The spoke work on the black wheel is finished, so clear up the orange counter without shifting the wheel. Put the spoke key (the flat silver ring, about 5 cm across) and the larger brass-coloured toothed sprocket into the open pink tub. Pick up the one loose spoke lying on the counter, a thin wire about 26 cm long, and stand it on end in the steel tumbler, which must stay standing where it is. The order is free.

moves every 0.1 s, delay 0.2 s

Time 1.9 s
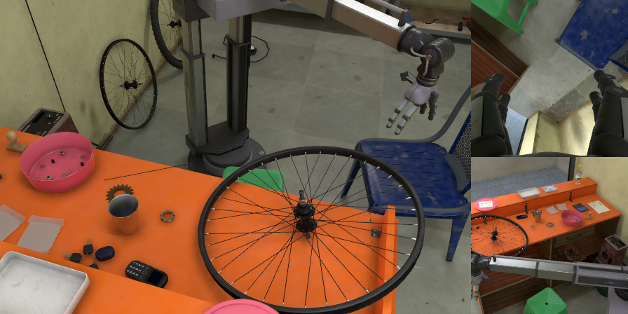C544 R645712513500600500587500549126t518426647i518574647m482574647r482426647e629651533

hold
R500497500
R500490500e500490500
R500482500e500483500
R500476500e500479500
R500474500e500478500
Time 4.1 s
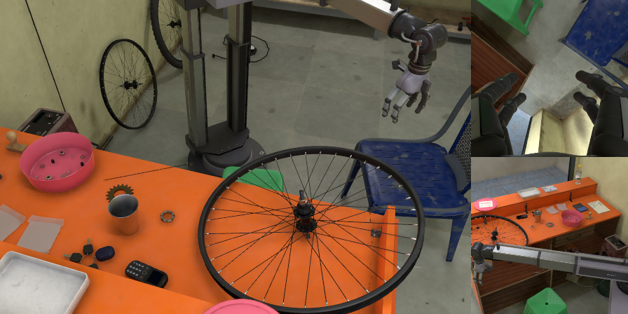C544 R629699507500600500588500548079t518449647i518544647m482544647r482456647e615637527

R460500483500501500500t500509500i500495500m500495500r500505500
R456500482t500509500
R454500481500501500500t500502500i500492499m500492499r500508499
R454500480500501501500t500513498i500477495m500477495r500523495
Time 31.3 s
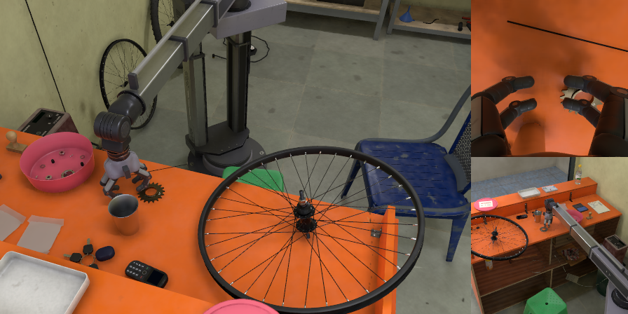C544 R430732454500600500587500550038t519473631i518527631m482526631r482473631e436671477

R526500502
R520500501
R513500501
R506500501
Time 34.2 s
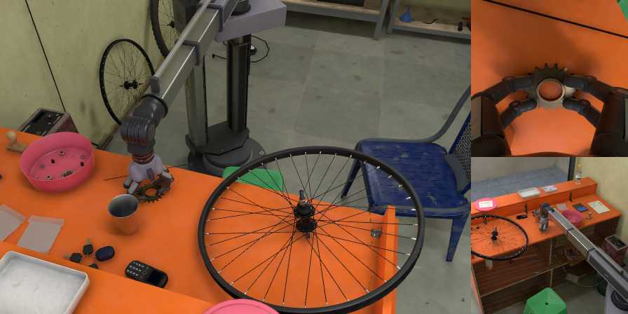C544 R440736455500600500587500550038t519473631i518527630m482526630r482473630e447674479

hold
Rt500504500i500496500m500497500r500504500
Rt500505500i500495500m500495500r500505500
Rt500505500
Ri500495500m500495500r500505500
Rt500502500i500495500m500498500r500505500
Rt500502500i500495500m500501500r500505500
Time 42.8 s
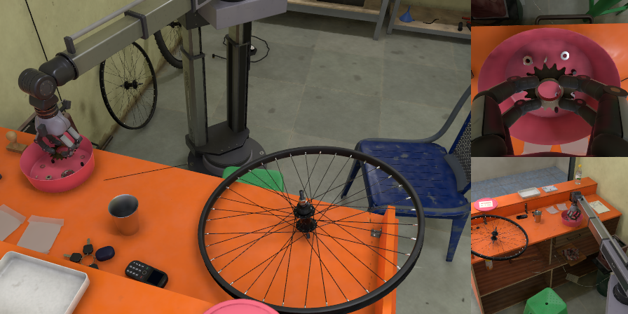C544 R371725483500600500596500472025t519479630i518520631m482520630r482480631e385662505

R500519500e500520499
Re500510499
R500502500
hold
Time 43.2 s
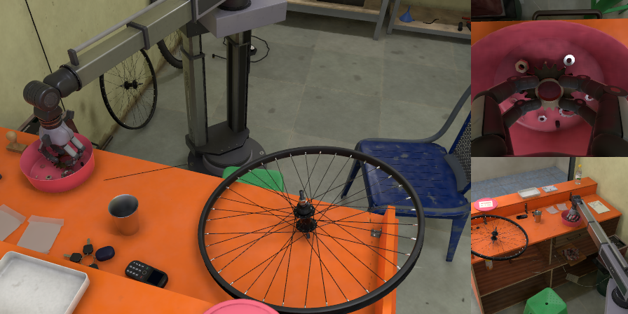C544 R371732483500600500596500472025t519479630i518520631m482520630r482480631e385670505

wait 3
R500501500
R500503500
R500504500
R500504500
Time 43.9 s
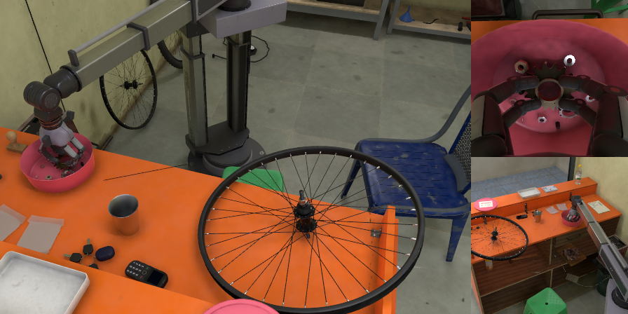C544 R371732483500600500596500472025t519479630i518520631m482520630r482480631e385670505

R500504500
R500504500
R500503500
R500503500
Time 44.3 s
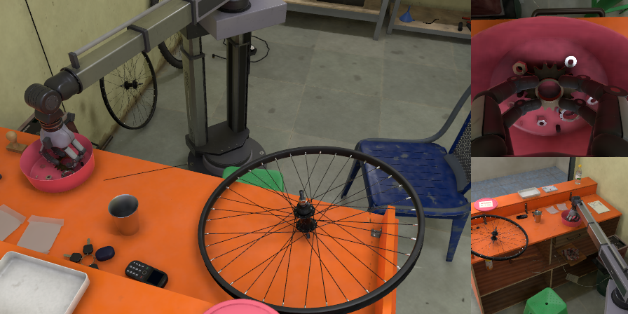C544 R371734483500600500596500472025t519479630i518520631m482520630r482480631e384672505

hold
R500499500
hold
hold
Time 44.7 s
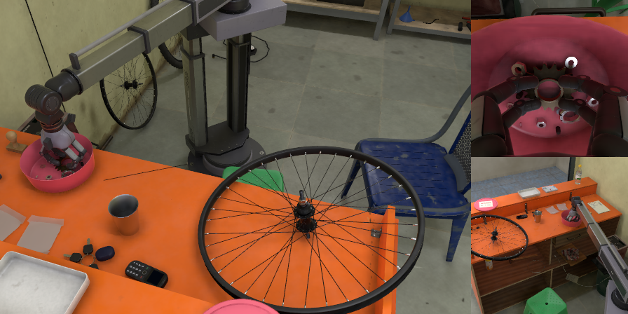C544 R371734483500600500596500472025t519479630i518519630m482520630r482480631e384673505

hold
hold
Rt500502500i500496499m500495498r500506498
R500500500t500500499i500499500m500499500r500501500
Rt500499500i500501500m500501500r500499500
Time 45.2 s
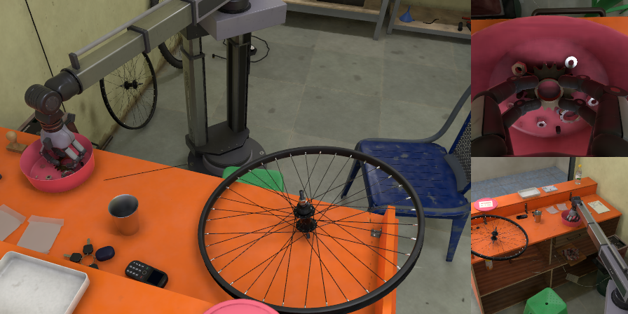C544 R371734483500600500596500472025t519479630i518519630m482520630r482480631e384672505

Rt500498500i500502500m500502500r500498500
Rt500497500i500503500m500503500r500497500
Rt500497500i500503500m500503500r500497500
hold
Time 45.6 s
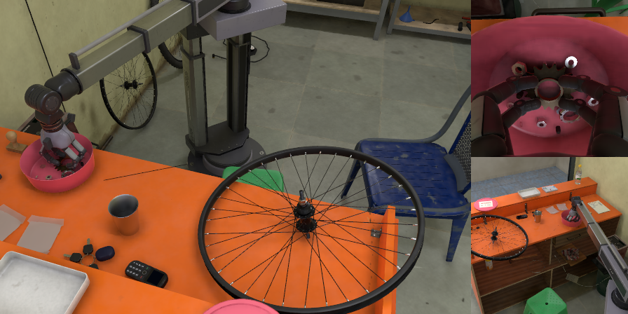C544 R371734483500600500596500472027t519478631i518520630m482521630r482479631e384672505

hold
Ri500501500
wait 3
R500498500
R500493500e500493500
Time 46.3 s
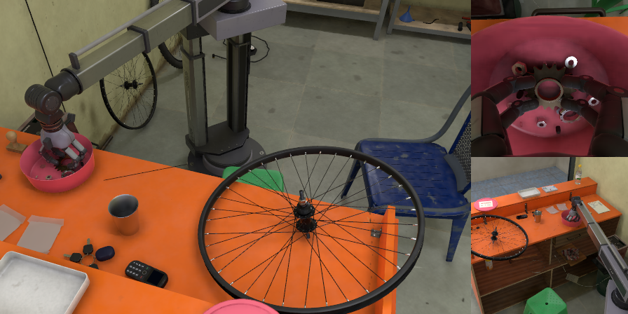C544 R371734483500600500596500472032t519475630i518523630m482523630r482476631e384672505

R500484500i500501500r500499500e500485500
R500476500e500479500
R500471500i500501500e500477500
R500470500t500501500m500501500e500477500
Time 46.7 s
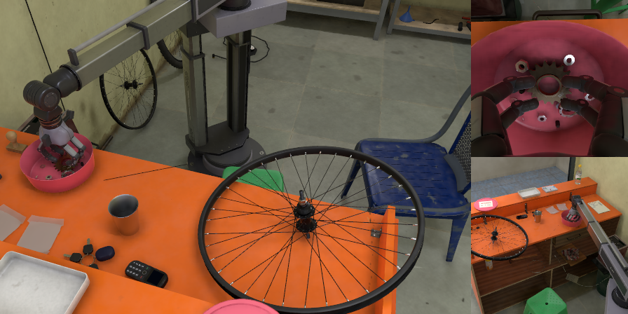C544 R371727483500600500596500472033t519475630i518524630m482523630r482476631e384667505

R500471500e500478500
R500472500e500479500
R500474500e500478500
R500480500e500480500
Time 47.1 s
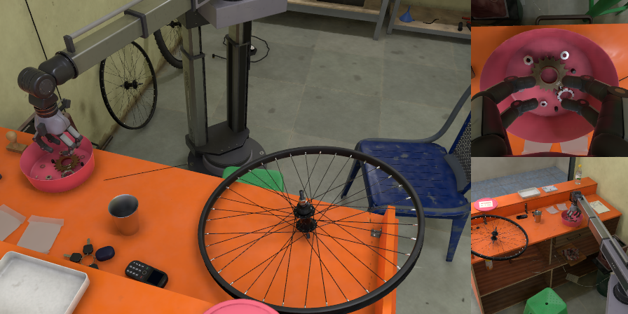C544 R371718483500600500596500472032t519476630i518524630m482524630r482475631e385656505

R500489500
hold
hold
hold
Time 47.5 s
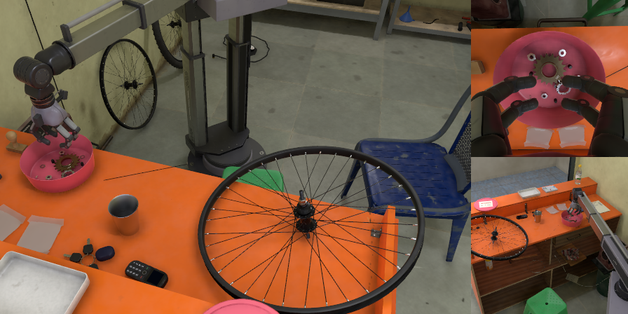C544 R371713483500600500596500472032t519476630i518524630m482524630r482475631e384651505

hold
R502500499t500503500i500497500m500498500r500503499
R504500498499500499500t500502500i500498500
R507500498497500499500t500503499i500495498m500495498r500506497
R510500497496500498500t500499500i500499500m500500501r500501500
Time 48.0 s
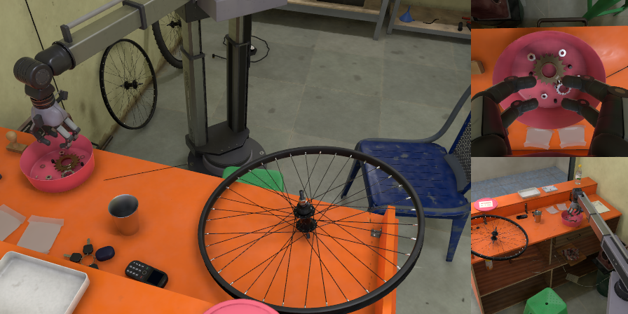C544 R372713483500600500596500472030t519477630i518523630m482524630r482477631e385651505

R514499496495500497500t500501499i500496499m500497499r500503499
R518499495494501497500t500500501i500501501m500500501r500499501
R522498495493501496500t500501500i500498500m500498500r500502500
R526497494491501495500t500501501i500502501m500500501r500499501
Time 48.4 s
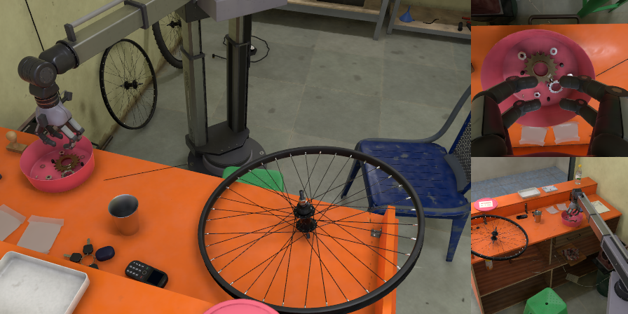C544 R377713481503600493596495472025t519478630i518520630m482521630r482480629e389651507

R530496492490501494500i500501501
R534495491489502493500
R537493491488502493500
R539490491487502492500
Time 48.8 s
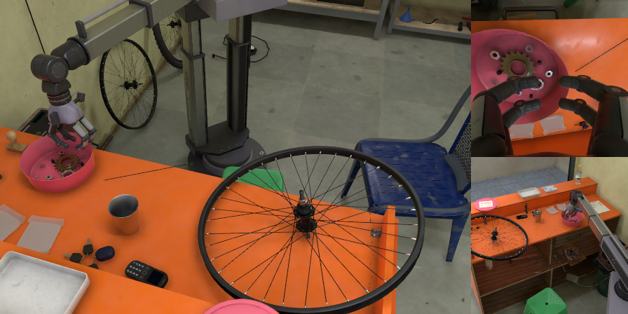C544 R391711477512597478594482471025t519479631i518521631m482521631r482479630e396651513

R540488491487503491500
R538486492488504491500
R537485494488504491500
R536484496487503491500
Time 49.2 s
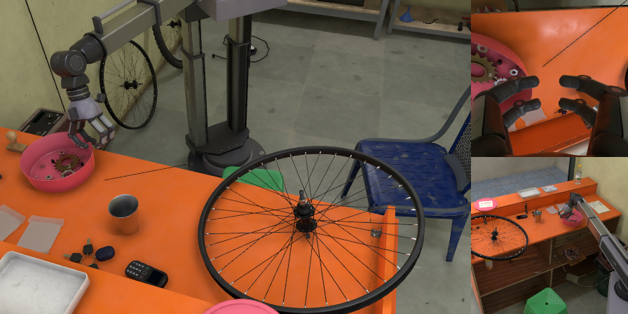C544 R408706473522589460589465472025t519480631i518521631m482521631r482479630e407651520

R535483497488503490500
R535481497488504490500
R533480499489505490500
R532478501489505489500
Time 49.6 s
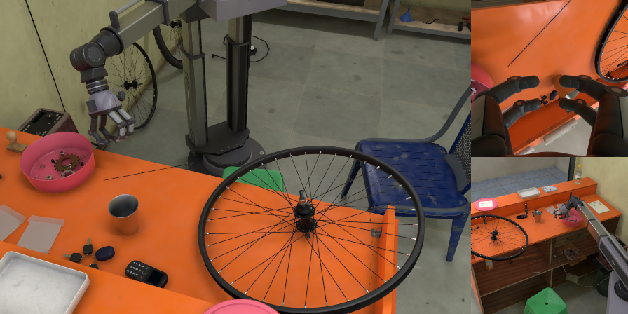C544 R422700471531578445583450475025t519480631i518521631m482521631r482479630e417651528

R531478501489505489500
R530477502490505489500
R528477503490505489500
R526476505490505488500
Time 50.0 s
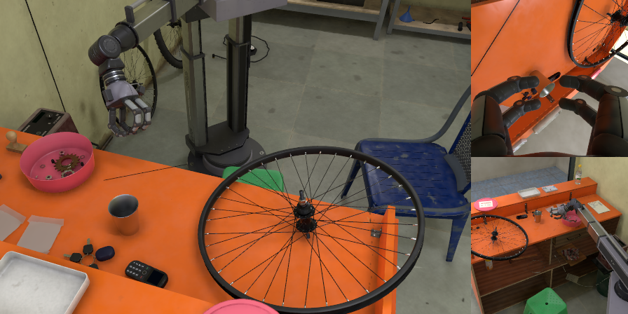C544 R437690471537563431572434478025t519480631i518521631m482521631r482479630e426651537

R525475506491506488500
R524476506491506488500
R522476508491506488500
R520476509491506487500
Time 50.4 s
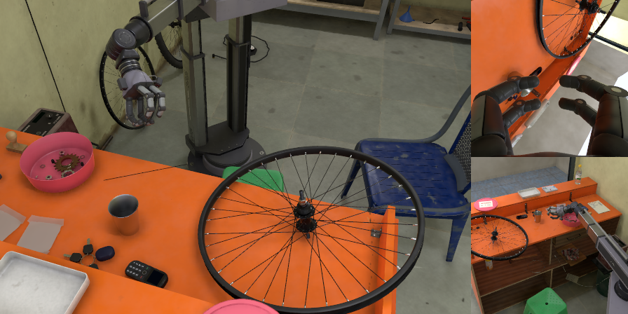C544 R449678473540544419555418483025t519480631i518521631m482521631r482479630e435651546

R518475511492506487500
R517476512493506487500
R516477513493506487500
R514477513493506487500
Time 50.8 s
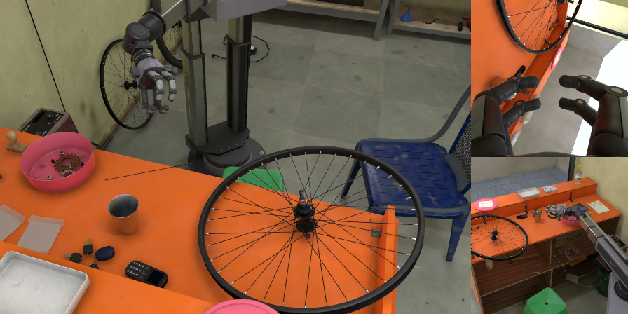C544 R456669477539528412540409488025t519480631i518521631m482521631r482479630e443651555

R512479514494506487500
R510481513495505488500
R508484512495505489500
R506486511496504490500
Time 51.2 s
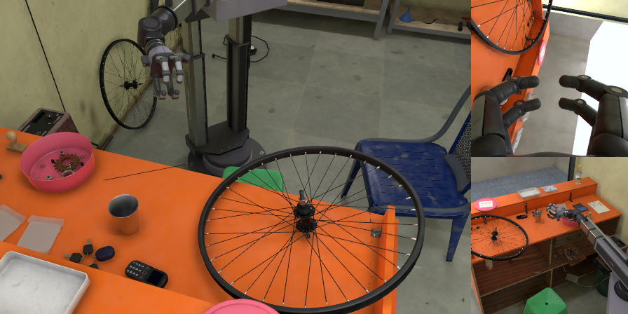C544 R462659484534511407518402495025t519480631i518521631m482521631r482479630e450651564

R505488510497503492500
R504490508498503493500
R503493507498503494500
R502494506498502496500
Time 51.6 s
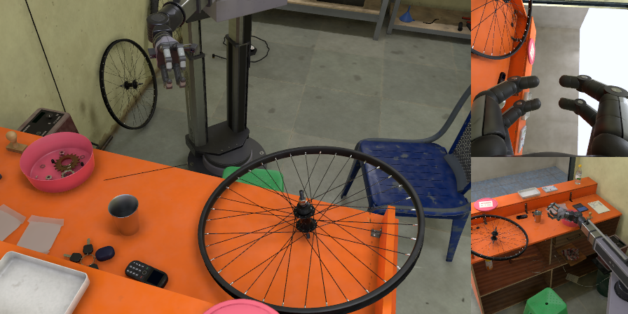C544 R465653488530503405505400498025t519480631i518521631m482521631r482479630e455651570

R501496504499501497500
R501497502
hold
hold
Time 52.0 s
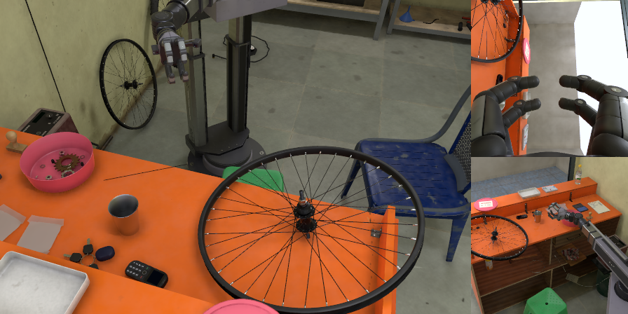C544 R465652490528500404500400500025t519480631i518521631m482521631r482479630e456651572

hold
hold
R500502500e501503500
R500505500e501507500
R500510500e501510500
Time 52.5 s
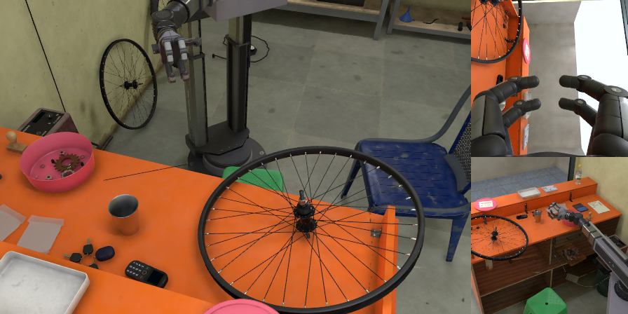C544 R465652490528500404500400500025t519480631i518521631m482521631r482479630e456651572

R500513500e501514500
R500517500e500517500
R500520500e500520500
R500523500e500521500
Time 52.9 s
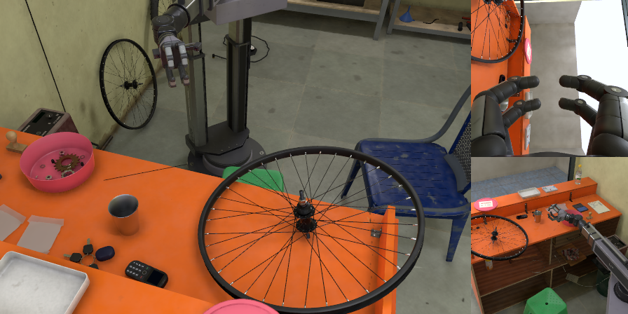C544 R465657490528500404500400500025t519480631i518521631m482521631r482479630e457657572

R500527500e501522500
R500526500e501522500
R500525500e500522500
R500525500e500522500
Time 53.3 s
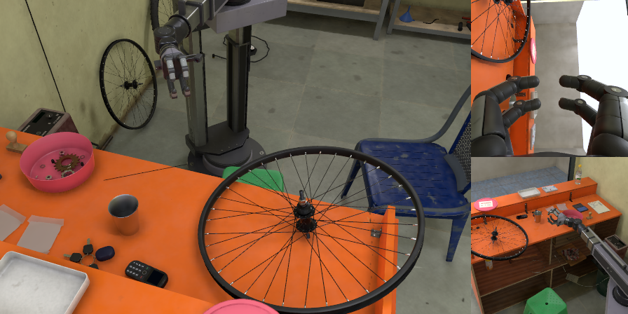C544 R465669490528501404501400499025t519480631i518521631m482521631r482479630e457667572

R499526500e500522500
R500524500e500522500
R500524500e501522500
R500524500e501522500
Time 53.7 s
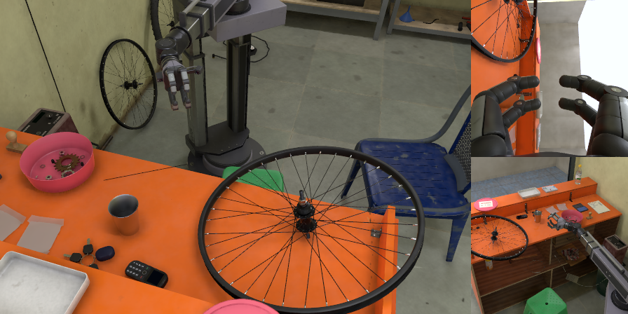C544 R465678490528502404501400498025t519480631i518521631m482521631r482479630e456677572

R500524500e501522500
R500524500e501522500
R500524500e501522500
R500525500e500522500
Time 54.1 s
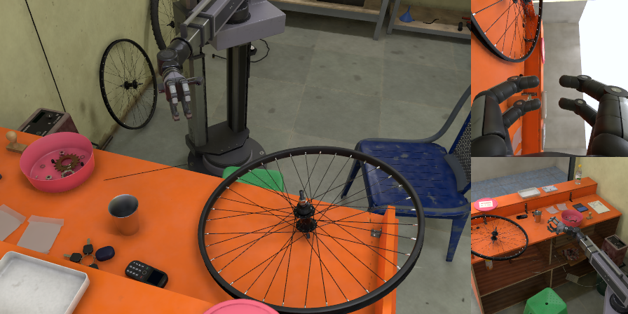C544 R465689490528502404501400499025t519480631i518521631m482521631r482479630e457686572

R500525500e501522500
R500525500e501522500
R500525500e501522500
R500524500e500522500
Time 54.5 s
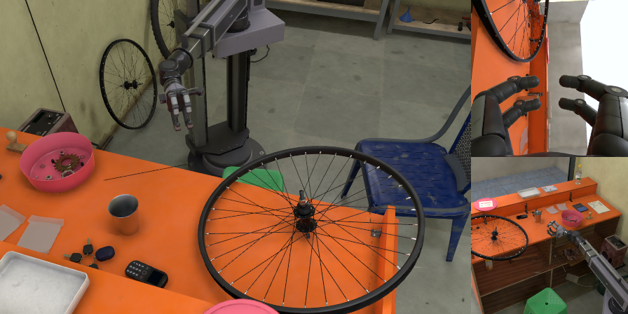C544 R465698490528502404501400498025t519480631i518521631m482521631r482479630e457697572

R500524500e500522500
R500524500e500522500
R500525500e500522500
R500525500e501522500
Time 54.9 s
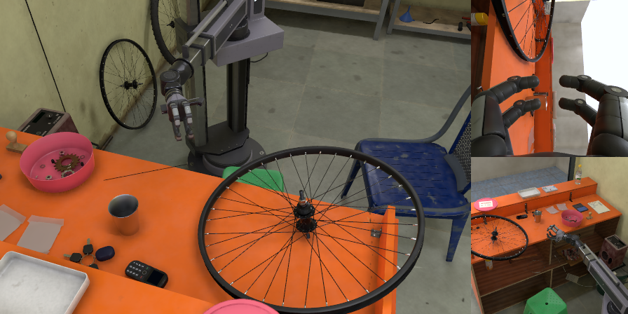C544 R465709490528502404501400498025t519480631i518521631m482521631r482479630e456706572

R500524500e501522500
R500524500e500522500
R500525500e500522500
R499525500e500522500
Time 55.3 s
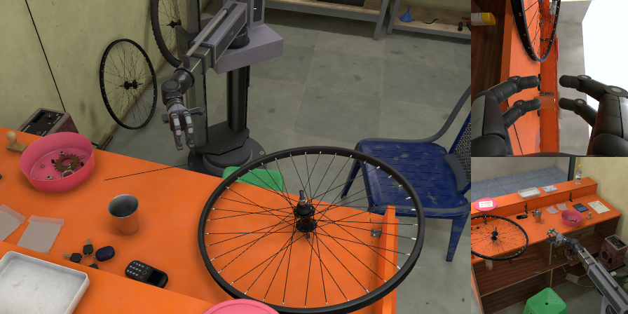C544 R465718490528502404501400498025t519480631i518521631m482521631r482479630e457716572

R499524500e500522500
R500524500e501522500
R500523500e501522501
R500519500e501522501
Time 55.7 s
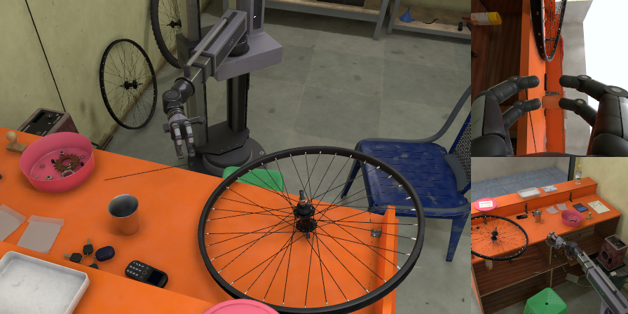C544 R465728490528502404501400498025t519480631i518521631m482521631r482479630e456727572

R500516500e501519501
R500511500e501513501
R500507500e501508501
Re501503501
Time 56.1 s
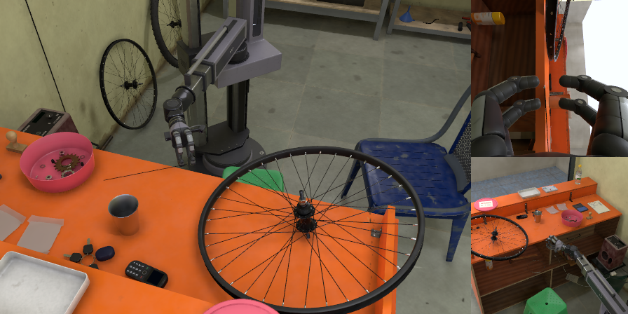C544 R465735490528500404500400500025t519480631i518521631m482521631r482479630e456734572

hold
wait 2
R501500499t500505500i500495500m500495500r500505500
R501500497
R501500494t500501500i500498500m500498500r500502500
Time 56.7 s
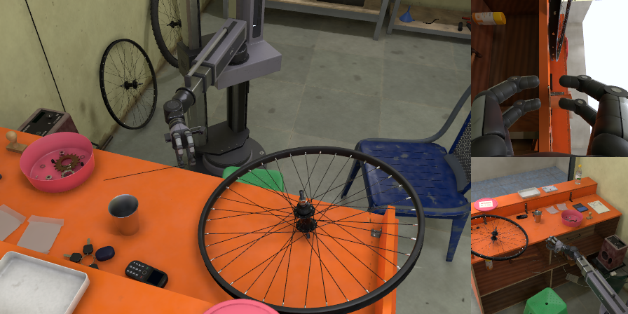C544 R465735489528500404500400500024t519481631i518520631m482520631r482480630e457735572

R502500492t500501499i500497499m500497499r500503499
R503500491t499500500i500499500m500499500r500501500
R503500490t500500499i500497499m500497499r500502499
R503500490t500503499i500494498m500494498r500506498
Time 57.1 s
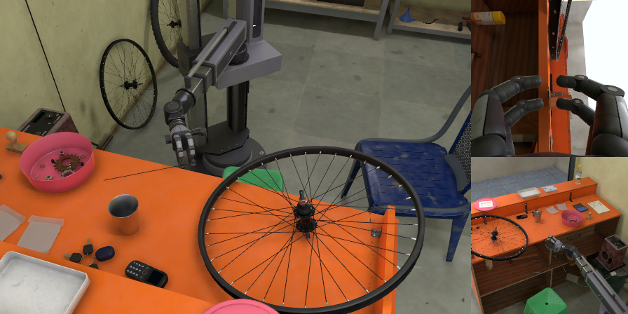C544 R466735486528500404500400500017t518484630i518516630m482516630r482484630e457735569

R502500492t500501500i500498500m500499500r500501500
R502500494i500502501m500502501r500499501
R501500496
Rm500502501
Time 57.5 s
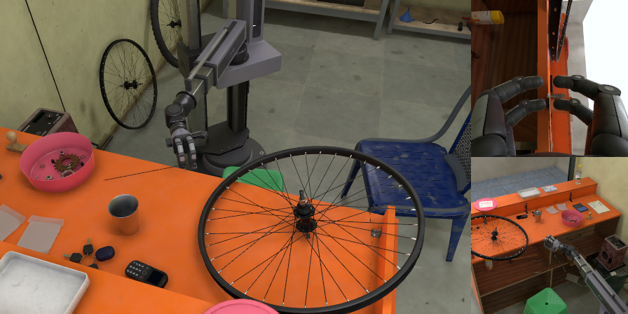C544 R467735483528500404500400500012t518485630i518513630m482513629r482487629e458735565

R500500499i500501500
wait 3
R499500501t500503500i500497500m500497500r500502500
Rt500505500i500495500m500495500r500505500
R500500501i500495500m500495500
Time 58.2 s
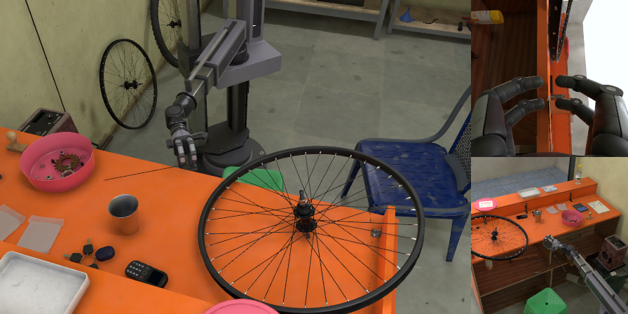C544 R467735482528500404500400500015t518485630i518516631m482515631r482485630e458735565

Rt500504500i500495500m500495500r500505500
Rt500503500i500495500m500495500r500505500
Rt500503500i500495500m500495500r500505500
Rt500503500i500495500m500495500r500505500
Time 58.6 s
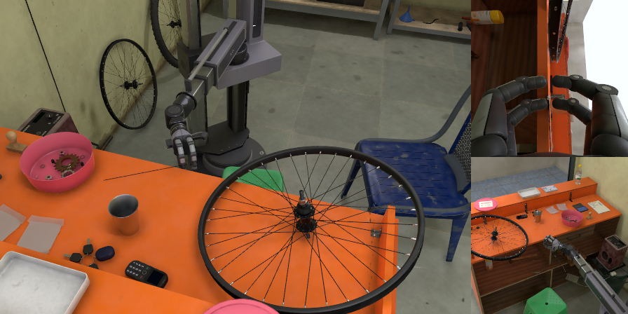C544 R467735482528500404500400500003t518491630i518509631m482509631r482491630e458735565

Rt500504500m500500499r500499500
Rt500500499i500498499m500497498r500502499
Rt500500498i500497497m500496497r500504497
hold
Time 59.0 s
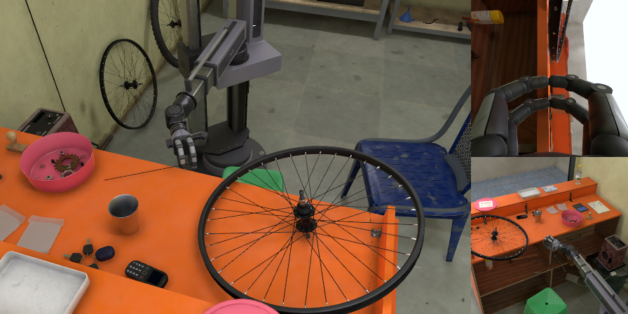C544 R467735482528500404500400500000t518493631i518506631m482508631r482492631e458735565

Rt500501499m500496498r500504498
Ri500498499
hold
hold
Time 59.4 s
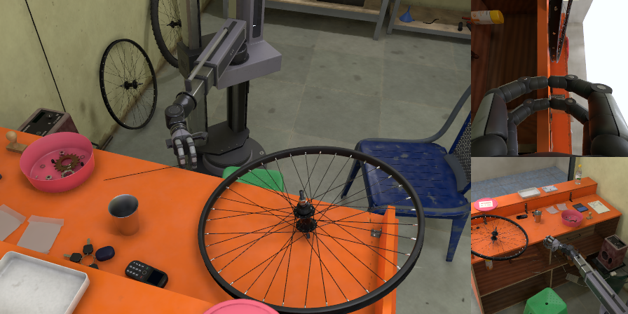C544 R467735482528500404500400500000t518492630i518505630m482507631r482493631e458735565

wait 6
R500499500
hold
R500498500
hold
R500497500
R500497500
R500497500
